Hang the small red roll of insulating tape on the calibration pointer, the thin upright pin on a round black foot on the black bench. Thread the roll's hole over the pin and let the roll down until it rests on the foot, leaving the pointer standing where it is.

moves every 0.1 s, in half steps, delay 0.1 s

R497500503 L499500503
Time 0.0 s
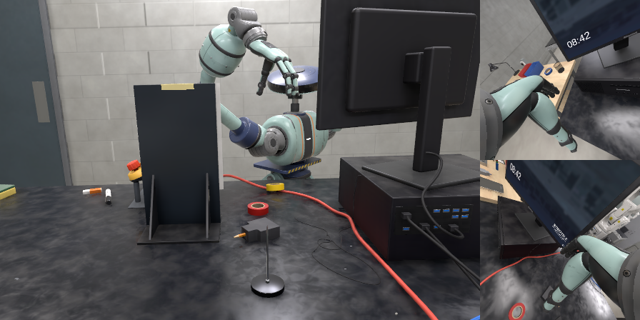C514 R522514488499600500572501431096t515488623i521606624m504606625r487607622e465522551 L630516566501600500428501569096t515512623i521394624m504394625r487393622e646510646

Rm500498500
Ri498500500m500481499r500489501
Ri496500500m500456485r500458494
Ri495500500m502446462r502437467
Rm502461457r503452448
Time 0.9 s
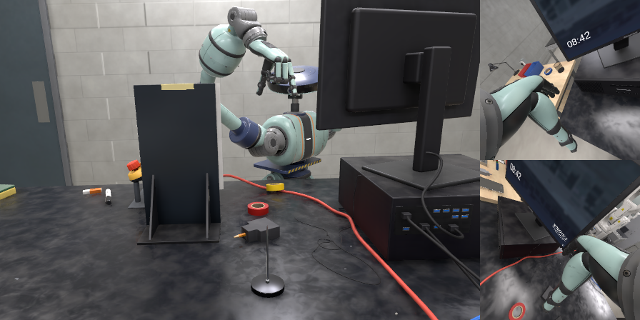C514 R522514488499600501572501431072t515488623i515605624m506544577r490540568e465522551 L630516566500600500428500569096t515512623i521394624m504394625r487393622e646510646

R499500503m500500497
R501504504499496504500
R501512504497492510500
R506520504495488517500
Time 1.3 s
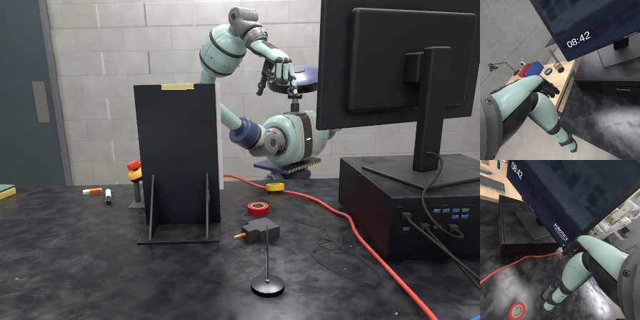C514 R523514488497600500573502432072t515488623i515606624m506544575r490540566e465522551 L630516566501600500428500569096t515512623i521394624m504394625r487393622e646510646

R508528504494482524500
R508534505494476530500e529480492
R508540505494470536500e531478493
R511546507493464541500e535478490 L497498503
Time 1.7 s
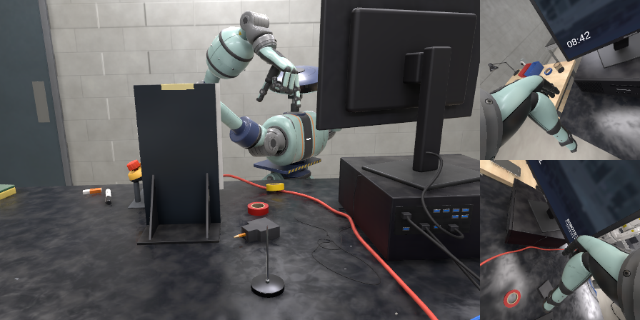C514 R524521488479598494581514443072t515488623i515606624m506544574r490540566e466521550 L630516566500600500428500569096t515512623i521394624m504394625r487393622e646510646

R511554507495458546500e536478487
R508560505497452550500e538478486
R506562506498448554500e542476487
R503564509503444556500e546478486
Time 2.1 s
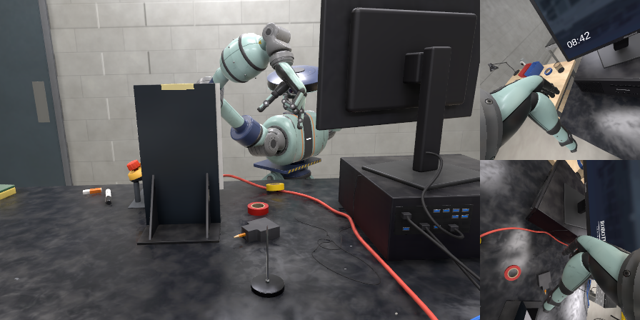C514 R525532488451585480585542470072t515488623i515606624m506544574r490540566e470518550 L630516566501600500428500569096t515512623i521394624m504394625r487393622e646510646

R502566512508440559500e550476484
R500566511511436560500e550476484
R496568512516432562500e551478482
R495568515522432560500e555480480
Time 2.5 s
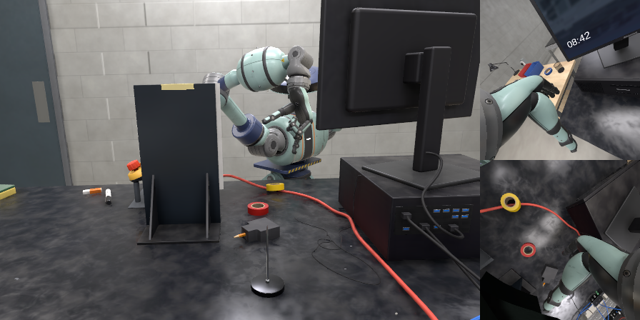C514 R526547489432557454558580514072t515488623i515606624m506544574r490540566e476514549 L630516566501600500428500569096t515512623i521394624m504394625r487393622e646510646

R493566515528432560500e557482481
R492566518534432560500e559482481
R488564519538434557500e556484480
R487562522541438553500e556486480
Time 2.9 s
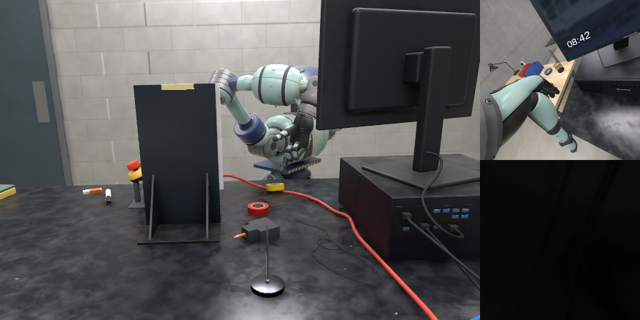C514 R525561492439542433505586550072t515488623i515606624m506544574r490540566e482511547 L630516566500600500428500569096t515512623i521394624m504394625r487393622e646510646

R484560525544440552500e556490480
R482556526546444549500e556492480
R482550526545450548500e554492478
R480546528545454543500e554494478
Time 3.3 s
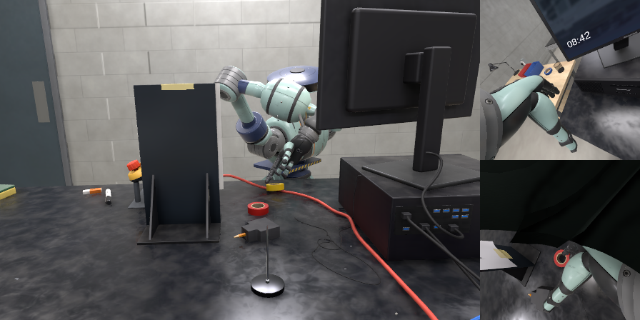C514 R523572496452545425458563565072t515488623i515606624m506544574r490540566e487510546 L630516566500600500428500569096t515512623i521394624m504394625r487393622e646510646

R480542528544458539500e550496480
R480536526540464534500e546498481
R480530526536470529500e544500482
R481526524533476526500e541502483
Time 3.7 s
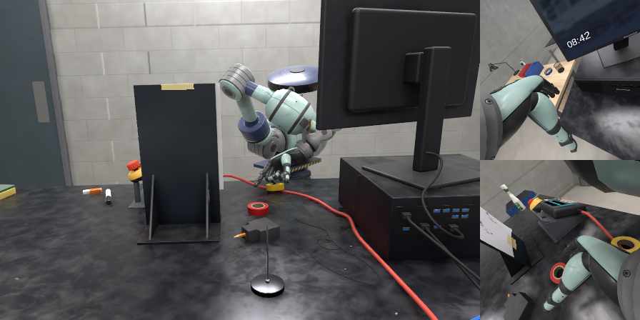C514 R520581501460556427426526562072t515488623i515606624m506544574r490540566e493508545 L630516566500600500428500569096t515512623i521394624m504394625r487393622e646510646

R484520521529480521500e539504484
R486516516523486517500e534504483
R490510512515490512500e531504485
R491504510509494507500e527504486
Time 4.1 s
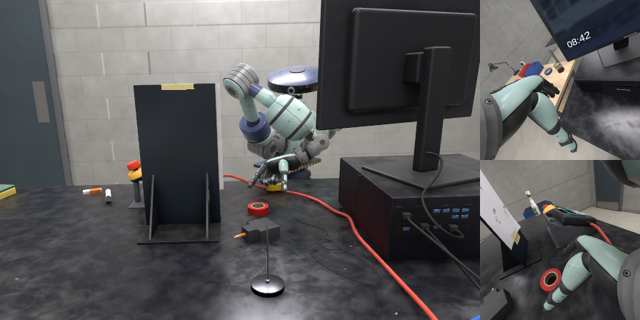C514 R517586505460564434415502553072t515488623i515606624m506544574r490540566e496508544 L630516566500600500428500569096t515512623i521394624m504394625r487393622e646510646

hold
R496498501
hold
hold
hold
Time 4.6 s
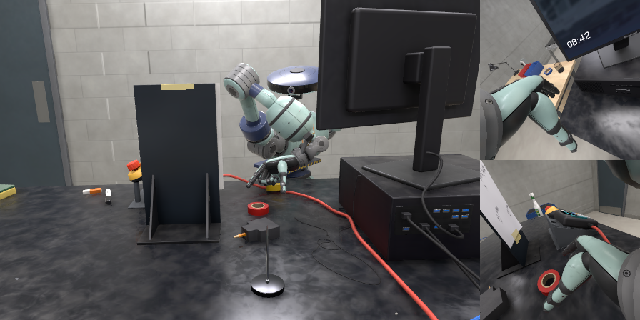C514 R517587506460564435415500552072t515488623i515606624m506544574r490540566e497508544 L630516566501600500428500569096t515512623i521394624m504394625r487393622e646510646

hold
R497498503
R495496504
R495496504
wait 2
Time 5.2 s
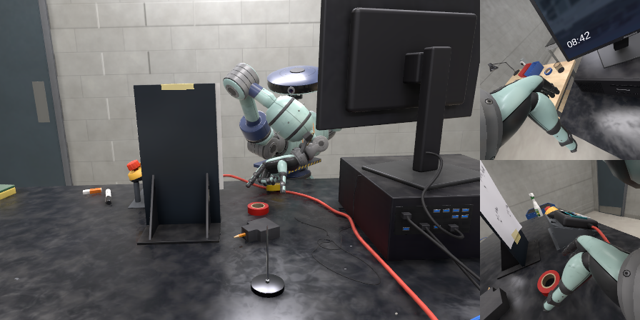C514 R516586506460564435415500552072t515488623i515606624m506544574r490540566e496508544 L630516566500600500428500569096t515512623i521394624m504394625r487393622e646510646

R488512490t500501500i500499500
R479526476t500504501i500496501
R476536468t500505501i500496501
R478536470t500504501i500495501
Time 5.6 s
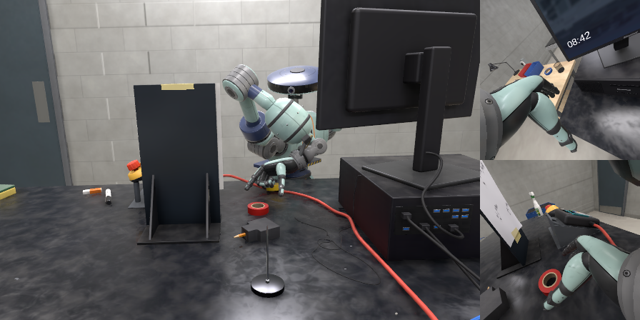C514 R514590503460564435415500553068t515490624i515603624m506544574r490540566e495511541 L630516566500600500428500569096t515512623i521394624m504394625r487393622e646510646

R483532476t500508502i500491502m500500499r500500499
R486524484t500502500i500498500m500500499r500501500
R490516491t500501500m501500500r500500501
R492510495m500500501r500500501
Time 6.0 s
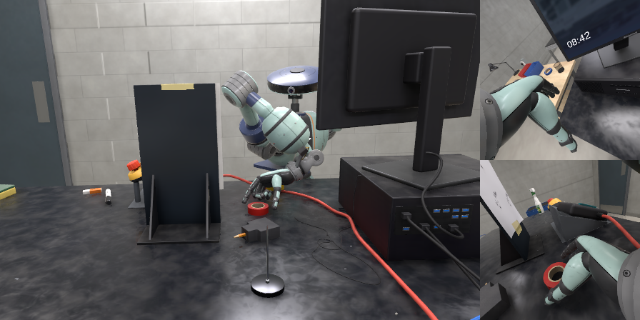C514 R511596498460564435415500553058t515497625i515596626m506544574r490540566e495514538 L630516566500600500428500569096t515512623i521394624m504394625r487393622e646510646

hold
R496500501
hold
hold
Rt500503500i500495501
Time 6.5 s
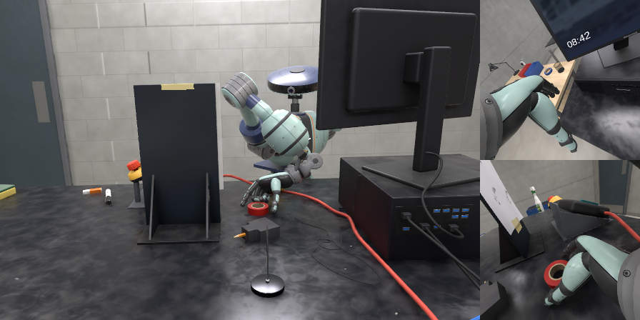C514 R511598497460564435415500553061t515495625i515598625m506544575r490540567e495515537 L630516566500600500428500569096t515512623i521394624m504394625r487393622e646510646

Rt500506500i500491501
Rt500509500i500489500
Rt500510500i500490500
Rt500510500i500491500
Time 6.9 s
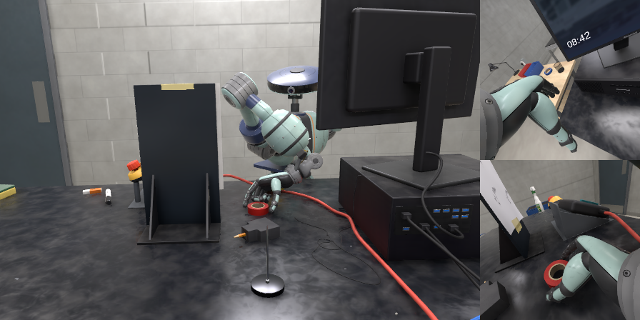C514 R511598497460564435415500552045t515505625i515586626m506544575r490540567e495515537 L630516566500600500428500569096t515512623i521394624m504394625r487393622e646510646

Rt500510500i500496500
Rt500502500i500496500
Rm500500499r500500499
Rt500505499i500491499m500500497r500500497
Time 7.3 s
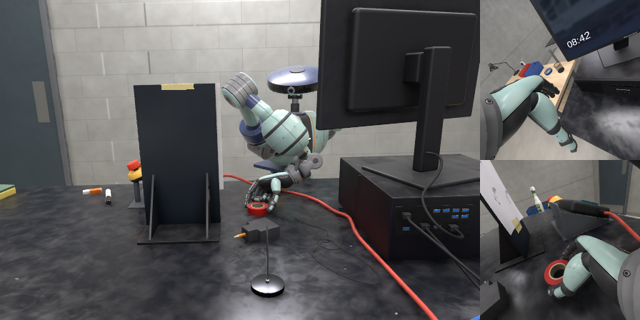C514 R511598497460564435415500552039t515509625i515583626m506544575r490540567e495515537 L630516566500600500428500569096t515512623i521394624m504394625r487393622e646510646

Rt501512499i501488499
R496498501498500501500m500500497r500500497
R496496499496498501500t500515499i501487499m500500497r500500497
R497494499492494501500m500500497r500500497
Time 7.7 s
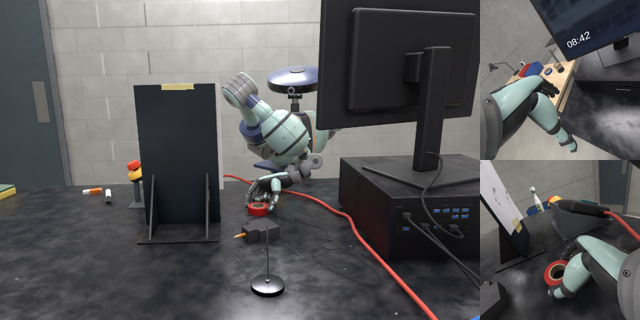C514 R511598497460564434415500552038t515510624i515581625m506544571r490540563e495515537 L630516566500600500428500569096t515512623i521394624m504394625r487393622e646510646

R497490497486490503500m500500497r500500497
R495488493481488505500t501514499i501486498m500500497r500501497
R497484486477486506500
R496482478475482507500m500500497r500501497e515512484
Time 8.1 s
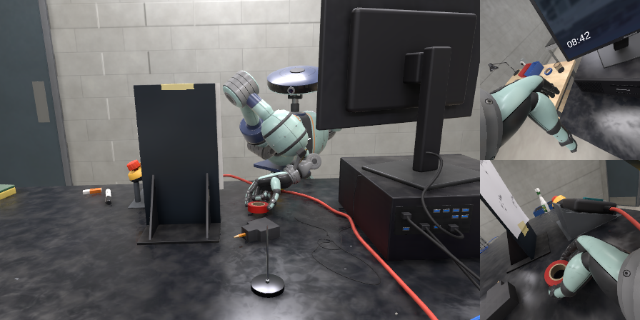C514 R511595494464553423410504544037t515510624i515581625m506544567r490541559e497513538 L630516566500600500428500569096t515512623i521394624m504394625r487393622e646510646

R496478472474480510500e506518481
R492478465474480510500m500500497r500501498
R489478459474480511500
R491474450476480511500m500501499r500501499
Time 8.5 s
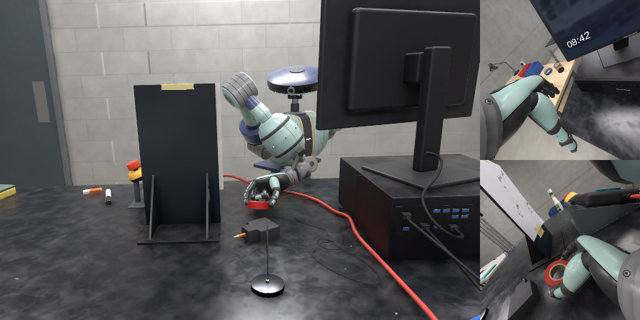C514 R510591486473535410405504530038t515510624i515581625m506544563r490542556e496514537 L630516566501600500428500569096t515512623i521394624m504394625r487393622e646510646

R490470442479480512500e516506490
R487470441481480511500e497516486
R487476447484484508500e492522484
R488482462489488506500e501516485
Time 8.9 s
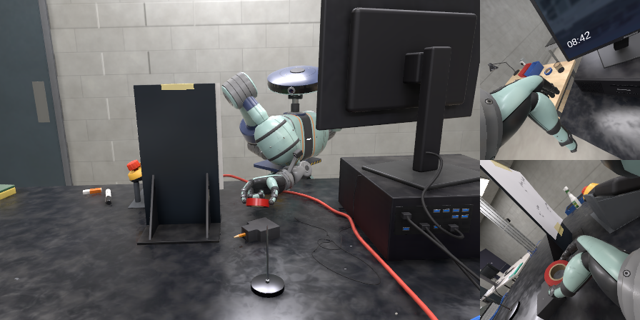C514 R509585475483522404402500518038t515510624i515581625m506545563r490543555e495515538 L630516566500600500428500569096t515512623i521394624m504394625r487393622e646510646

R492490477495492504500
R497492491
hold
R498496501
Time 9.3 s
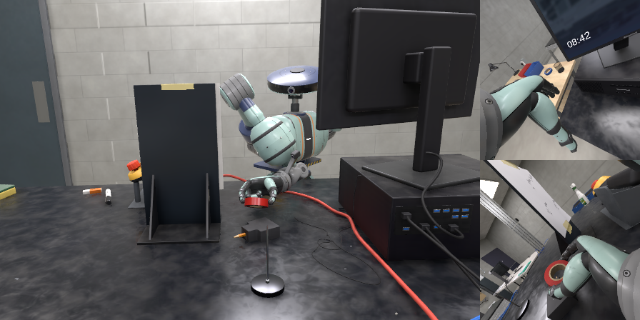C514 R508584470487519403401498513038t515510624i515581625m506545563r490543555e493516538 L630516566500600500428500569096t515512623i521394624m504394625r487393622e646510646

hold
hold
R497490499496492499500
R495478493494482500500
R494468477492472501500e471502513
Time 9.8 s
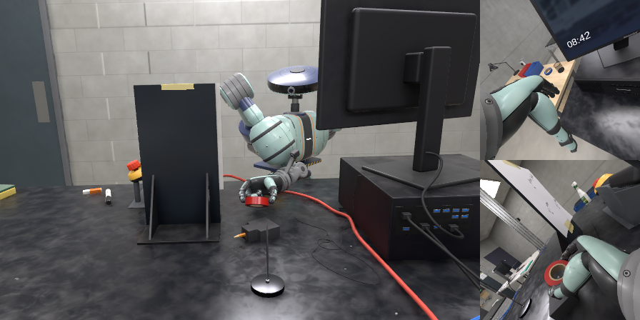C514 R508582469493516402400499507038t515510624i515581625m506545563r490543555e491514540 L630516566500600500428500569096t515512623i521394624m504394625r487393622e646510646

R493460458492466503500e454508514
R495458434494464502500e446520511
R501456415497464503500e463518505
R501462402500468506500e485516495
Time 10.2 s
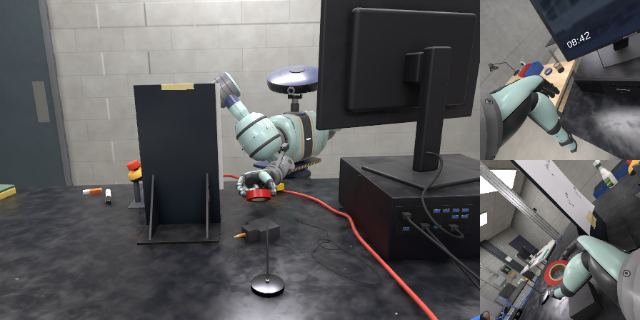C514 R509575459514513402401498486038t515510624i515581625m506545563r490543555e482514544 L630516566501600500428500569096t515512623i521394624m504394625r487393622e646510646

R501464396505472507500
R500468394508474505500
R498472394512478504500e527512469
R497472397514480503500e541512462
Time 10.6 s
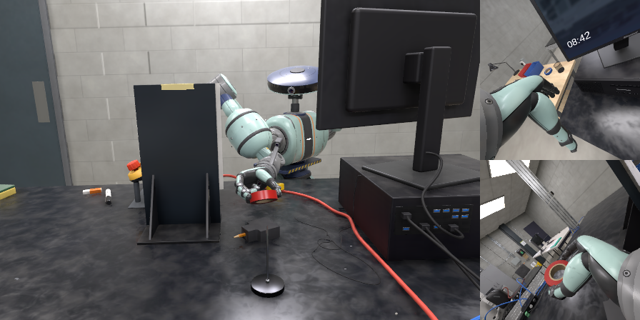C514 R510568437532517407406494466038t515510624i515581625m506545563r490543555e478516545 L630516566500600500428500569096t515512623i521394624m504394625r487393622e646510646

R499470398516482503500
R497470403518486502500
R495468410518488502500
R493472428516490503500
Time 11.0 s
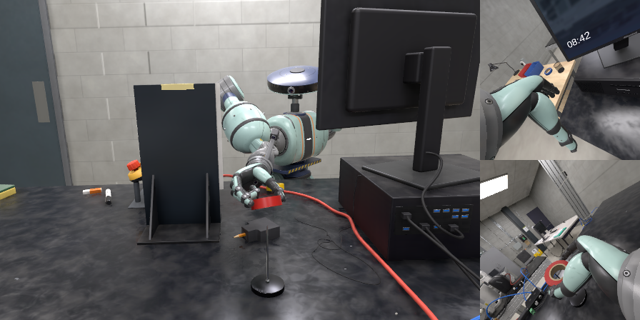C514 R509563415542529414411497455038t515510624i515581625m506545563r490543555e484517540 L630516566500600500428500569096t515512623i521394624m504394625r487393622e646510646

R496476448513492502500
R497484467509496501500e590506465
R499488479506498500500e583506470
R498494490e565510474
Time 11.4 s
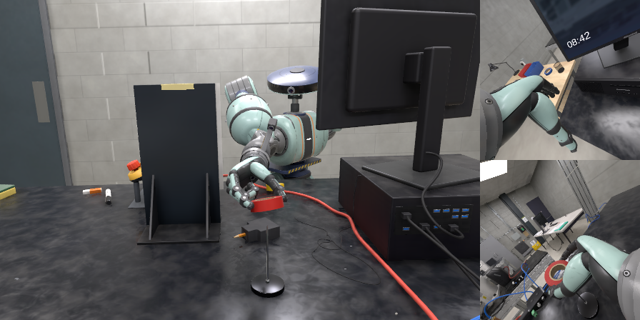C514 R509559405546537419413500451038t515510624i515581625m506545563r490543555e497517535 L630516566501600500428500569096t515512623i521394624m504394625r487393622e646510646

R497496497e548512480
R495500504500500500500
hold
R496498506
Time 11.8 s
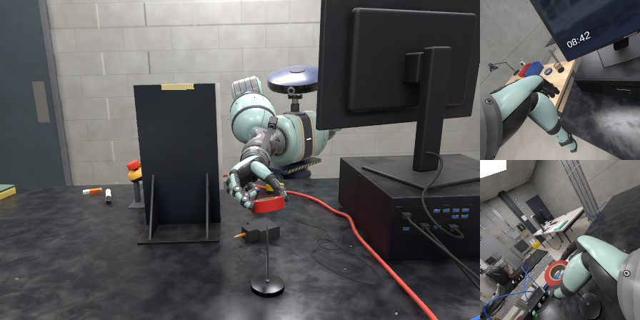C514 R509559403547537420413501450038t515510624i515581625m506545563r490543555e501517534 L630516566500600500428500569096t515512623i521394624m504394625r487393622e646510646

hold
R497502503
R497512503503504501500
R496524501505508502500
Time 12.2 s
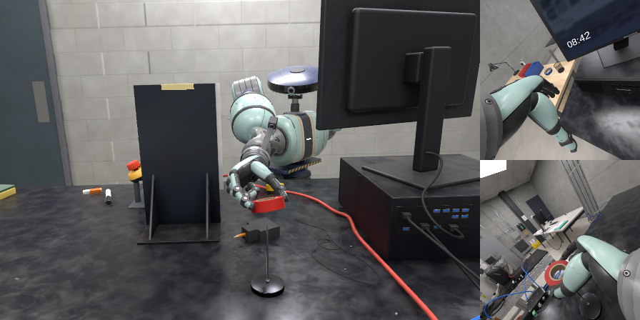C514 R509559403546538420413501450038t515510624i515581625m506545563r490543555e502517533 L630516566500600500428500569096t515512623i521394624m504394625r487393622e646510646

R497536503506506504500
R497548503508502504500
R493564505510500505500
R494574506513498506500
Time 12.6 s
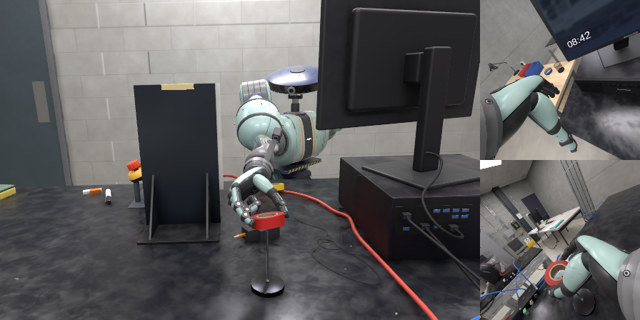C514 R509569402543544421412501453038t515510624i515581625m506545563r490543555e508520530 L630516566500600500428500569096t515512623i521394624m504394625r487393622e646510646

R496582506515496507500
R499582503516496509500t502514499i501487499
R499576503513496508500
R498564505511498507500e561550469
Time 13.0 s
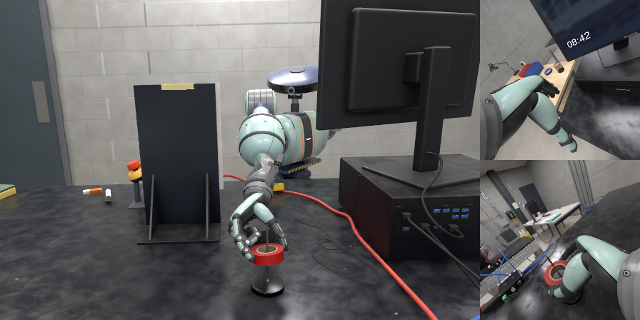C514 R509585402542554427413501451038t515510624i515581625m506545563r490543555e511525526 L630516566501600500428500569096t515512623i521394624m504394625r487393622e646510646

R493546509508500505500e555542476
R495524510e547532483
R493514511503498501500e538526486
R493510511e536522487
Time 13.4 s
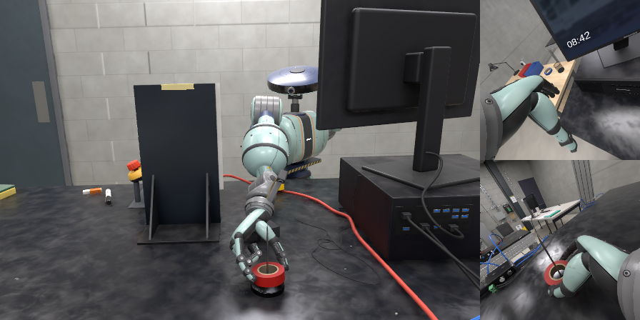C514 R509594402541559431414501450038t516510624i515581625m506545563r490543555e515530523 L630516566500600500428500569096t515512623i521394624m504394625r487393622e646510646

Re535522490
hold
hold
hold
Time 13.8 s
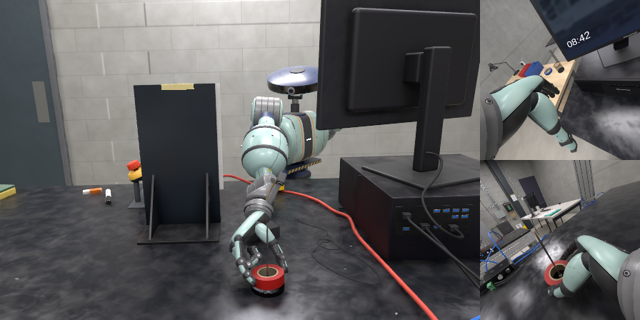C514 R509595402542559431414501449038t516510624i515581625m506545563r490543555e516531523 L630516566500600500428500569096t515512623i521394624m504394625r487393622e646510646

Rt500511499i500490499
Rt500504500i500497500
Rt500499500i501500500
Ri501500500
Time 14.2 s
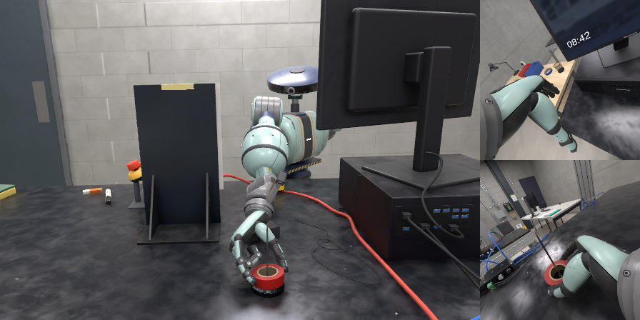C514 R509594402542559431414501449039t516509624i515582625m506545563r490543555e516531523 L630516566501600500428500569096t515512623i521394624m504394625r487393622e646510646

Rt500499500i500501500
Rt500499500
Rt501497500i500503500
Rt500494500i500507500m500499503r500499503
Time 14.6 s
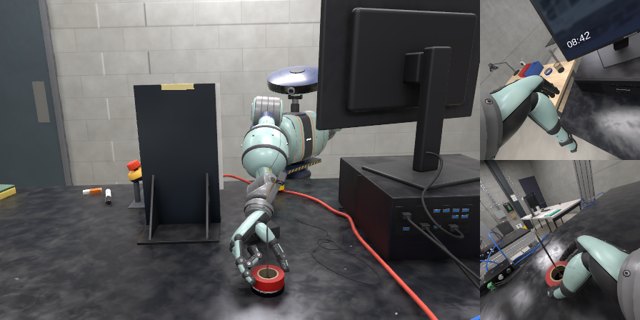C514 R509594402542559431414501449042t516507624i515583625m506545563r490543555e516531523 L630516566500600500428500569096t515512623i521394624m504394625r487393622e646510646

Rt500492500i500510500m500499507r500499505
Rt499491500i500510500m500498507r500499505
Rt499495500m500500506r500499506
Rm500500504r500499505
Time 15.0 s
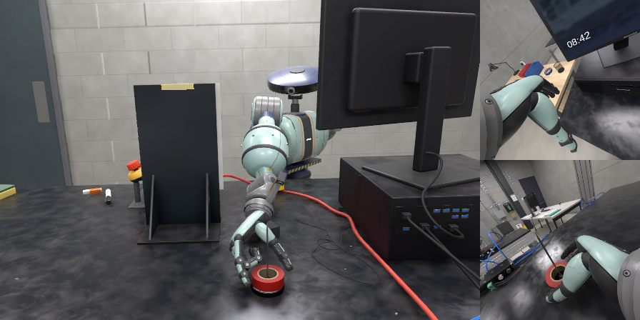C514 R509594402542559431414501449056t515497624i515595626m506543570r490541561e516531523 L630516566500600500428500569096t515512623i521394624m504394625r487393622e646510646

Rm500501503r500499504
R490494514
R489486523m500500501
R489478534
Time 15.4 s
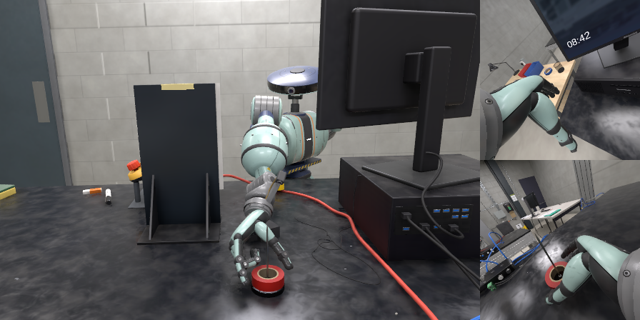C514 R509594403542559431414501449058t515497624i515596625m506544574r490540566e515530523 L630516566500600500428500569096t515512623i521394624m504394625r487393622e646510646

R490472544498502501500
R492468560
R495468574500500500500
R495474574e476456534
